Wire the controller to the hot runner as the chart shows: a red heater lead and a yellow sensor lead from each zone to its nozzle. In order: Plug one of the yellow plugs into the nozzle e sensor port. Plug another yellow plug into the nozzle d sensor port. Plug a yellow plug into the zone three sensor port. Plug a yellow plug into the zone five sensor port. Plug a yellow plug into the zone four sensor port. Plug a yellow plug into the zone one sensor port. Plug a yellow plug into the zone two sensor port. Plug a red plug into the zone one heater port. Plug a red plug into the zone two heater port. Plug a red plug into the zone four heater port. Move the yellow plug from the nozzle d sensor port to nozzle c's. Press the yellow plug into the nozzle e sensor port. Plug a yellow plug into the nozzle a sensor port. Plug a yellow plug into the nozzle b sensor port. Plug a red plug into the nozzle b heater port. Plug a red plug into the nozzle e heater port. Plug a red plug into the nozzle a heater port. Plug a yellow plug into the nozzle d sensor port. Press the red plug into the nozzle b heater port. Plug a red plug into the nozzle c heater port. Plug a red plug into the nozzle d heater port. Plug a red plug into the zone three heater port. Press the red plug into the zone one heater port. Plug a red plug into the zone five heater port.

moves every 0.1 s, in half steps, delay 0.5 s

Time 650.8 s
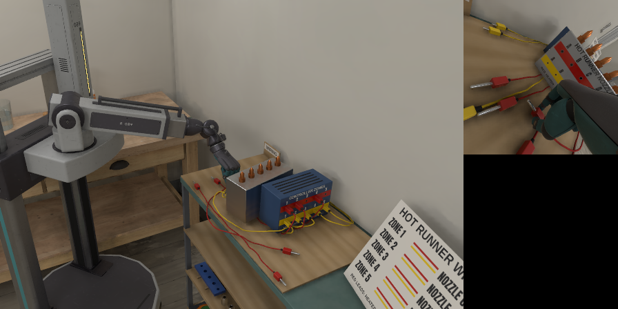C529 R504750649493599488583500444000t515537622i515566622m507533570r492529565l483531557e459694661

Rt500494501m500501506r500499506l499500505
Rm499502511r499501509l499501509
Rm499501506l500500504
Ri499499500r499503507l500501506
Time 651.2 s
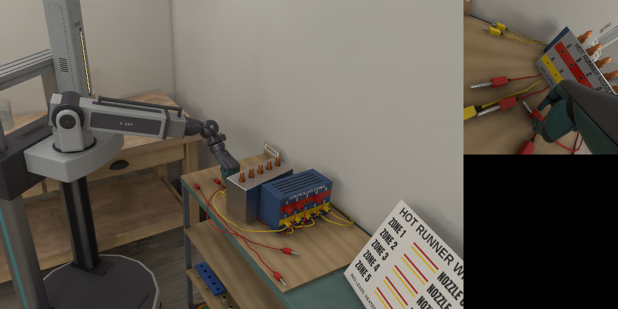C529 R504750649493599488583500444002t515533621i515568622m507533570r492529565l483531557e459694661

Ri499498500m500501503r500501503l500501503
Rm500501503r500501503l500501505
Ri500498500m500501503
R501492496m500501503l500500502
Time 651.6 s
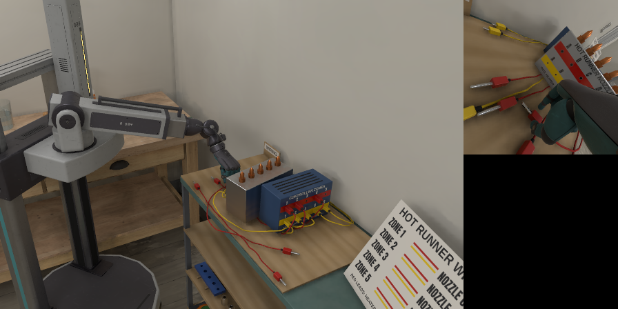C529 R504750649493599488583500444008t515529622i516570622m507533575r492528569l482531561e459694661

R501474496503504499500m500501503l500500501
R499462494507510497500m500501503
R498458492507516493500m500501502
R500460490506524492500
